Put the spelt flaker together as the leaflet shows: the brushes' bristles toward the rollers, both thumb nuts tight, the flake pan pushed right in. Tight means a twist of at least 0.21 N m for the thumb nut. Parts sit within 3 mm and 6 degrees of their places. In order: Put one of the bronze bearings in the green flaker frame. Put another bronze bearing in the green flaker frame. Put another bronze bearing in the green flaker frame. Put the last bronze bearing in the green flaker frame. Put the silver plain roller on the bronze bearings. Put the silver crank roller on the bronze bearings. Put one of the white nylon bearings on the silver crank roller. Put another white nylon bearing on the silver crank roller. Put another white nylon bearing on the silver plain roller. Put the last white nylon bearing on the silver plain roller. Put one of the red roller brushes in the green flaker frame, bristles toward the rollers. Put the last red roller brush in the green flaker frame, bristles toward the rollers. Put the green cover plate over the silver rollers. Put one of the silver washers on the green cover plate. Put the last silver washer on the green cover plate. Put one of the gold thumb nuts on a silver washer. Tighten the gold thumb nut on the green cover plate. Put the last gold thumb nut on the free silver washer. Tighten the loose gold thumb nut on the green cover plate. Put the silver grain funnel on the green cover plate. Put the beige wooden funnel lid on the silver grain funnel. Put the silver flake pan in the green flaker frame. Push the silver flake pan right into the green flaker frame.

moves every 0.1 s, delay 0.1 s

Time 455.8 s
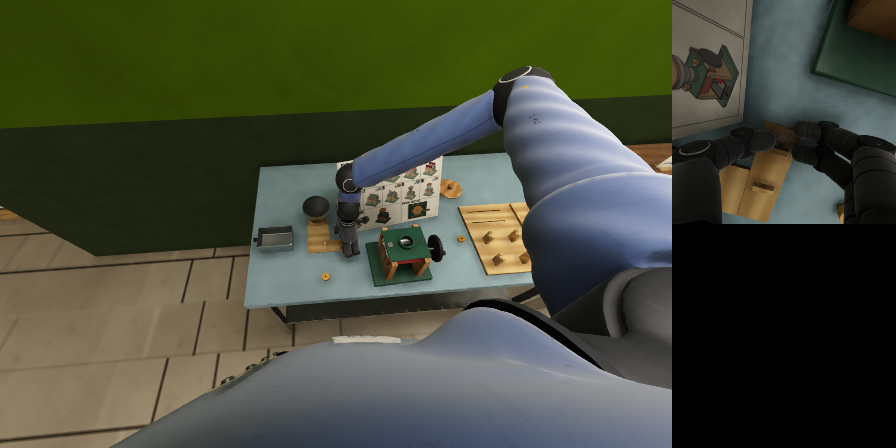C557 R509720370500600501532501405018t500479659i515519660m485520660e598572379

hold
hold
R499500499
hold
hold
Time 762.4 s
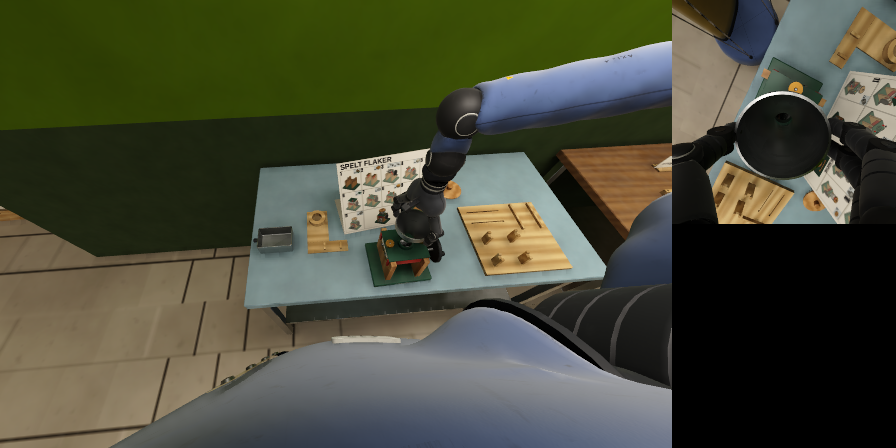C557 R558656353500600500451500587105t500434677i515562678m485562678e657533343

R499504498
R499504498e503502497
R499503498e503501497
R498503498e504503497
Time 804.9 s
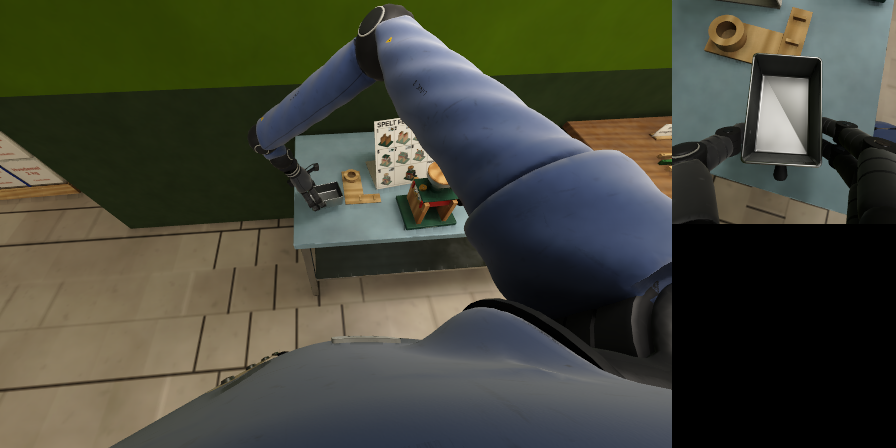C557 R481700417538591513531500405084t500445677i515551678m485551678e525548386

R528496465500485499500
R528496466500485500500e539503506
R528498465499486500500e538506505
R529498465499486500500
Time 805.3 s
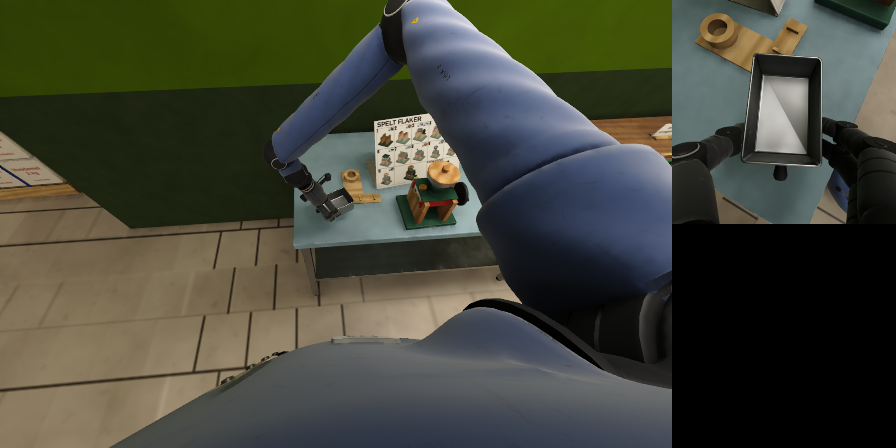C557 R493700403535591522552501414084t500445677i515551678m485551678e538544388

R528497465499485499500
R528496465500485499500e537510502
R528497466500486499500e539514502
R530498467500486499500e531505500
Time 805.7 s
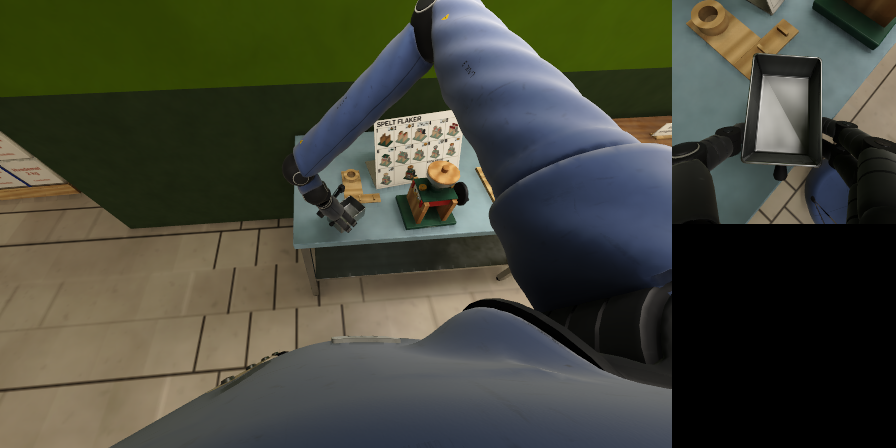C557 R505699389529591529570500428084t500445677i515551678m485551678e552543389

R532498470500486499500e533503500
R534499474500486499500e549514498
R538500477499486500500e557514494
R540498482500486500500e556503493
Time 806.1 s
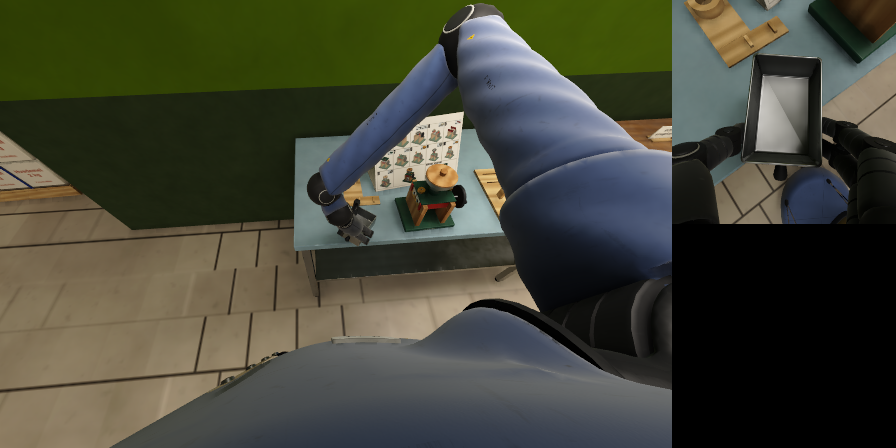C557 R519702376523591534584500445084t500445677i515551678m485551678e568550388

R540497484500487500500e554498490
R540499483500487499500e558499486
R540501482500487499500e565502482
R539498483500487500500e572497476
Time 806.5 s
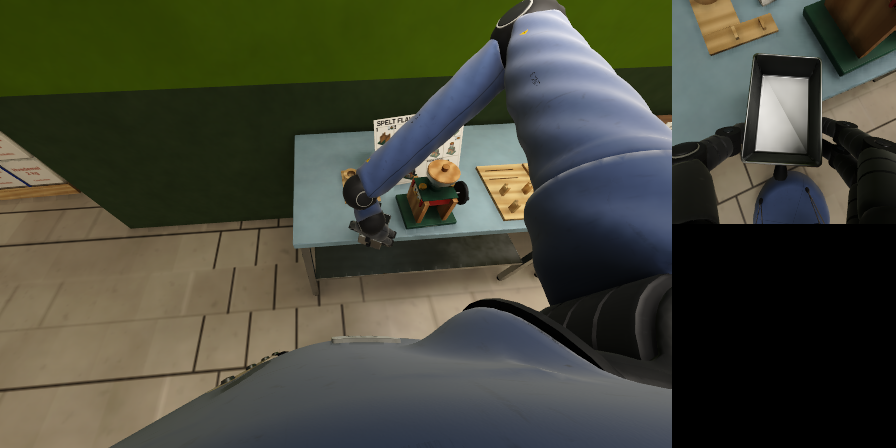C557 R536699369515592537593500464084t500445677i515551678m485551678e590548384

R537501482500487500500e575501470
R534499485500488500500e576500465
R531498487500490500500e575499460
R527499489500492501500e572500456
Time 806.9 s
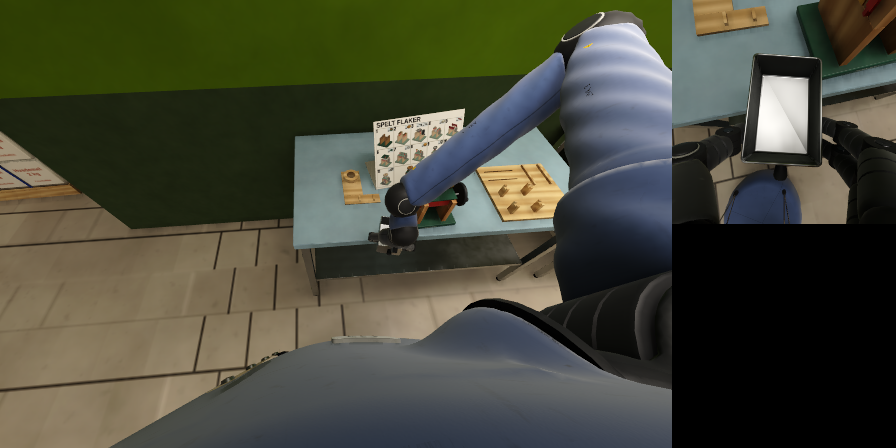C557 R552700362508591540598499482084t500445677i515551678m485551678e619548373

R524499490500492501500e571504450
R524500491500492501500e571507444
R527498495501493501500e569505439
R528499498501494501500e563505436
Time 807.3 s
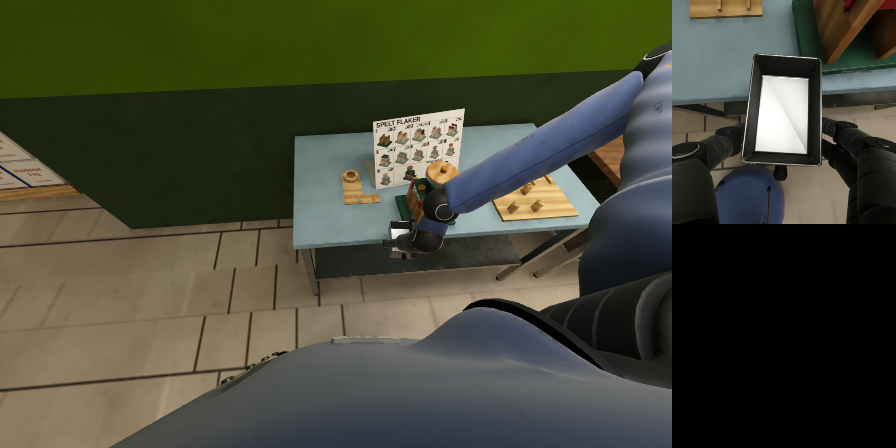C557 R563700358503592540600499495084t500445677i515551678m485551678e646550354

R530499500500495500500e557506435
R533500504500495500500e550502437
R534503505501496501500e545504436
R532501506501496501500e541509433
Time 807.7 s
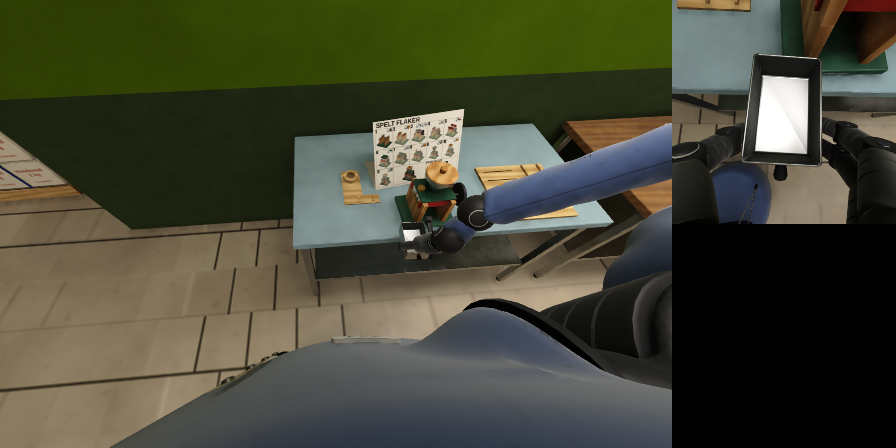C557 R576702359500592540600499503084t500445677i515551678m485551678e667552331

R531500505e534509439
R529500505500497500500e526507448
R525500505501497501500e519504456
R522501506501498501500e514503465
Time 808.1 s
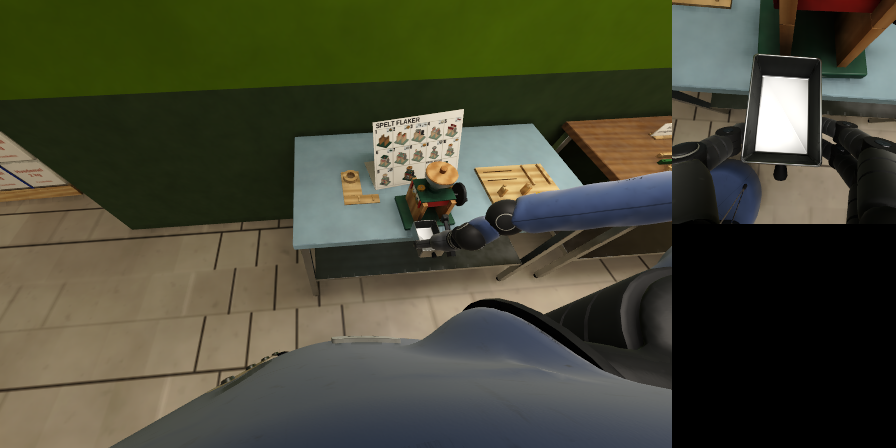C557 R590703362497592540600499508084t500445677i515551678m485551678e680555307

R519499506501498500500e510501473
R516500505e508501479
R513500505501499500500e506501484
R509500505e503500490
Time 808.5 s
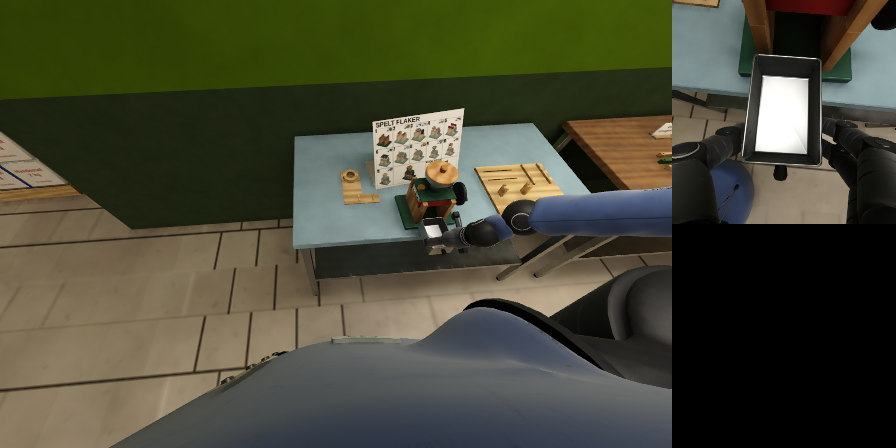C557 R599704365496591540599500511084t500445677i515551678m485551678e685555296

R506499506e502501494
R505499504e501500497
R502499503e501501497
Re501501497
